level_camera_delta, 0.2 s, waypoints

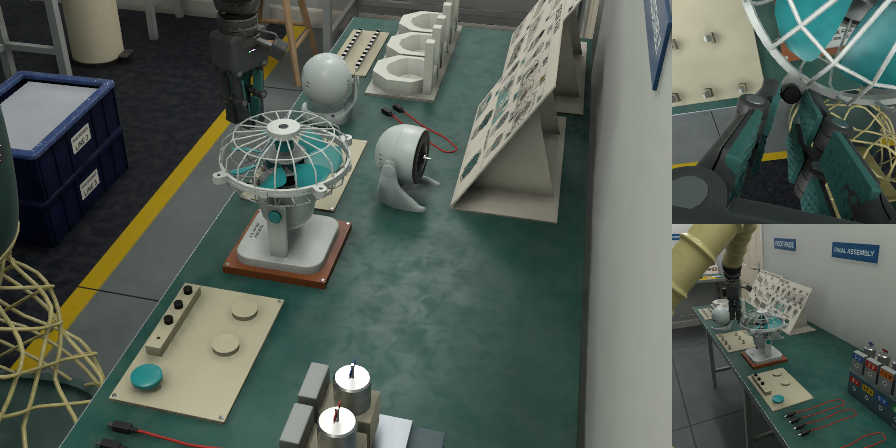R -158 642 1251, 0 100 0, -65 0 -76, 18. Base. Camera 844, 0 57 82, 100 1 0

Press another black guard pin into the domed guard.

R501500499500500500506 B500500500
